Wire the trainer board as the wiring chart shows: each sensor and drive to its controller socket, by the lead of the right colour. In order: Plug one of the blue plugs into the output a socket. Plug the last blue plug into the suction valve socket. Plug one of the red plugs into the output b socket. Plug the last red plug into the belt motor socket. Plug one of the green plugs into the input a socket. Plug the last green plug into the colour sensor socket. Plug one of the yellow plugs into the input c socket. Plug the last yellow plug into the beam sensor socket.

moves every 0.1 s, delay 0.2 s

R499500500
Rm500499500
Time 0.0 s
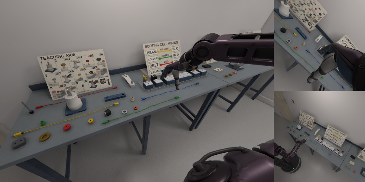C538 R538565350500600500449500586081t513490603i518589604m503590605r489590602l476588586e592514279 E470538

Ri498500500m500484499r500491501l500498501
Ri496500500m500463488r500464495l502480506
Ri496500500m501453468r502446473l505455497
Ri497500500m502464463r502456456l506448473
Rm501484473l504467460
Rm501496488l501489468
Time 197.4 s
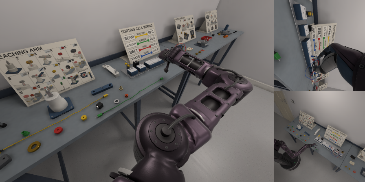C544 R547589411548568556432488572015t512520605i513559606m505536562r492533555l482533550e575558311 E432544

R489542480493504496500e498514500
R492539485494503497500
R495532491
R497525496
R498513498
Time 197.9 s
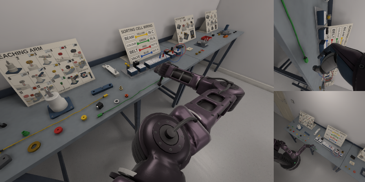C544 R543609402555570546436500577015t512520605i513559606m505536562r492533555l482533550e574565311 E432544

hold
hold
R499499500
R499500500
R501502505
R504507514
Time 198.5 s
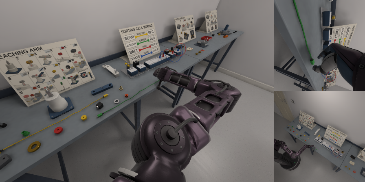C544 R543613402554571546436500577015t512520605i513559606m505536562r492533555l482533550e573567311 E432544

R506511519500499500500
R505514516
R502512509
R500510502500500500500
R499507499
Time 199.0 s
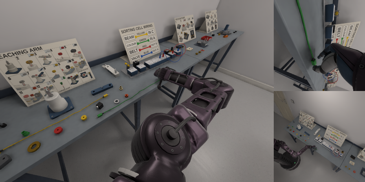C544 R546618408554571546435500576015t512520605i513559606m505536562r492533555l482533550e570567315 E432544

R499503499
hold
hold
Rt500505500i500493500
hold
Rt500505500i500493500
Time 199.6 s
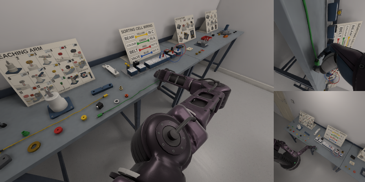C544 R546620409554571546435500576014t512521605i513558606m505536562r492533555l482533550e570568316 E432544

Rt500505500i501493500
Rt500505500i501493500
Rt500505500i501493500
Rt501504499i501494498
Rt501510496i502488495m500500498r500501498l500500499
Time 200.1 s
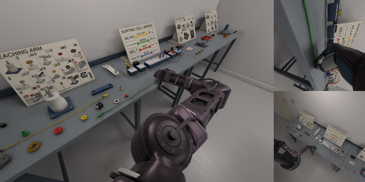C544 R546620409554571546435500576003t512527605i513549607m505536562r492533555l482533550e570568316 E432544

Rt502517494i503482492m500500497r500500497l500500498
Rt502519493i503482492l501500498
R499494499t502520493i503482492m500500497r500500498l501500498
R500486499t502519493m500500497r500500498l501501498
R501474500t503518493r500500498e504489498
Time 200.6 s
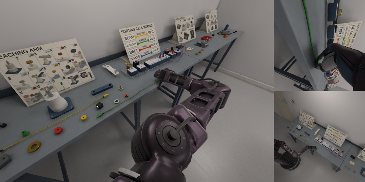C544 R546619409554571546435500576001t512528604i516547606m505536559r492534553l482533548e570568316 E432544

R503461500499501501500t505517493i499481491m500500497r500500498l500500498e505483498
R506451501497503503500t507517494i499481491r500500498l500500498e505477498
R510447504495504506500e502476501
R511445506494506508500t508517494m500500498r500501498l500500498
R512445507494506509500
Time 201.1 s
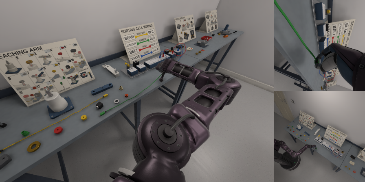C544 R549600409552575541438500578001t510528604i516547606m505536555r492534550l482534545e572558315 E432544

R511449506494506508500
R510455505495505507500i502482492m500501499r500501499l500501499
R506468503497504505500
R502484502
hold
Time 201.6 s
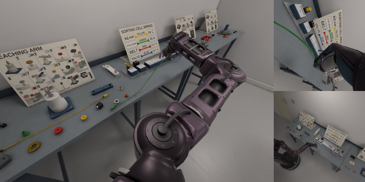C544 R554577412544585529445500583002t516527604i513547606m505537553r492535548l482534543e569550318 E432544

Rt500519493r499501499l500501500
R499500499
hold
hold
hold
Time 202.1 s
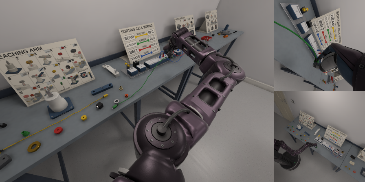C544 R554576412544585529445500584002t516528604i513547606m505537553r491536547l482535543e569550318 E432544

hold
Rt499518493
hold
hold
hold
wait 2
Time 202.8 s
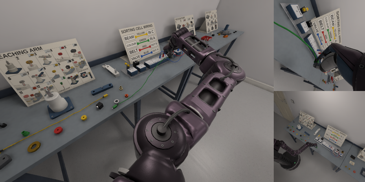C544 R554576412544585529445500584002t514527604i513547606m505537553r491536547l481535543e569550318 E432544

hold
hold
hold
B499498500
B495490501
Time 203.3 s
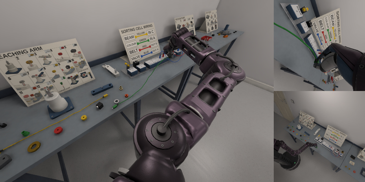C544 R554576412544585529445500584002t514527604i513547606m505537553r491536547l481535543e569550318 E432544

B488478502
B482466503
B477456504
B474450504
B473449504
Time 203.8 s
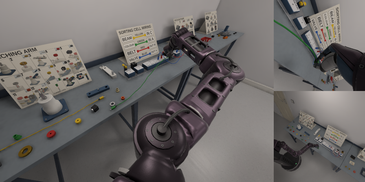C544 R555577412544585529446500584002t514527604i513547606m505537553r491536547l481535543e569550319 E432544

R498498498500500500500 B474451504
B478458504
B483468503
B489479502
hold
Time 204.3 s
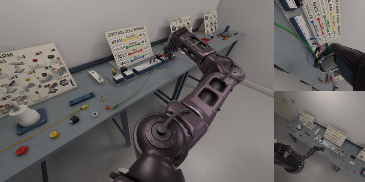C544 R554577412544585529445500584002t513527604i513547606m505537553r491536547l481535543e568550318 E432544

hold
hold
Rt500518493
hold
hold
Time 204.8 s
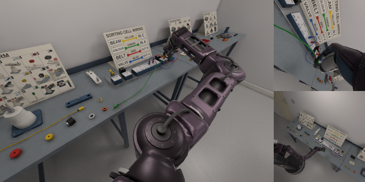C544 R554576412544585529445500584002t513527604i513547606m505537553r491536547l481535543e570550319 E432544

R499499499
hold
hold
hold
hold
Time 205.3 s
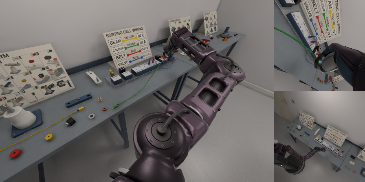C544 R554576412544585529445500584002t511528604i513547606m505537553r491536547l481535543e569550318 E432544

hold
Rt504518494
hold
R495499499499501501500
R485497498497503505500
R473496497495506509500
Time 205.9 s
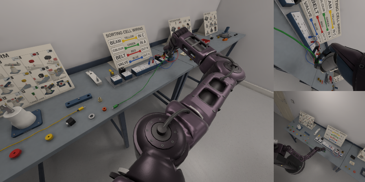C544 R554576412544585529445500584002t511527604i513547606m505537553r491536547l481535543e569550318 E432544

R464495496493508513500
R460495496492509515500
R460495498491509516500t504519493
R462495500492510516500e483495514
R464496502493510517500e484491513
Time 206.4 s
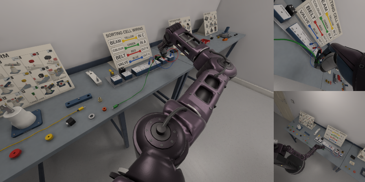C544 R539575410529595515456500590002t511527604i513547606m505537553r491536547l481535543e563549325 E432544

R465497504494510517500e484492512
R466498505495509518500
R467499506495509517500
R468498507496510518500
R468499508496510518500
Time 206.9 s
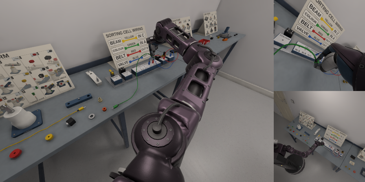C544 R521574412501600500472500596002t512527604i513547606m505537553r491536547l481535543e555547331 E432544

R470500508497510518500
R471502508498509518500
R473504508498510518500
R475506509499510518500
R479510510500510518500
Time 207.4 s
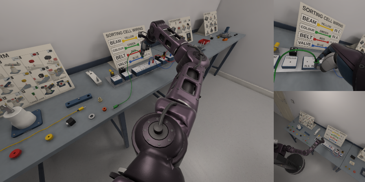C544 R507574415473596496487500599002t512527604i513547606m505537553r491536547l481535543e550548334 E432544

R484516511500509518500
R492525512500509518500
R500534513501509518500
R508543514502509517500
R512544513502508513500
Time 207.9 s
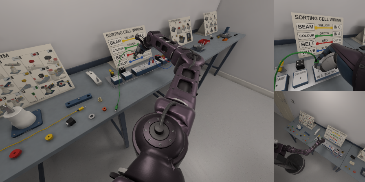C544 R496581421444583501503500600002t512527604i514547606m505537553r491536547l481535543e548551336 E432544

R510538508502505507500
R504527503
R500514499500501500500
Rt505519493i503483493
hold
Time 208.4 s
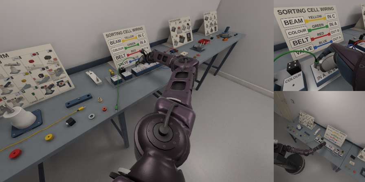C544 R500600427430571510514500599002t512527604i514547606m505537553r491536547l481535543e547555336 E432544

hold
hold
hold
R500498498
hold
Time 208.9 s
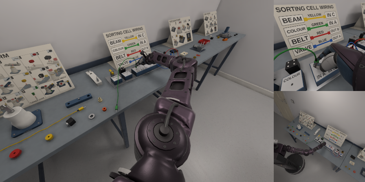C544 R500601427430571510514500599002t514528604i513548606m505537553r491536547l481535543e547556337 E432544

hold
hold
R499502498506500501500t501518493i503482492
R499505497511500501500
R500506497
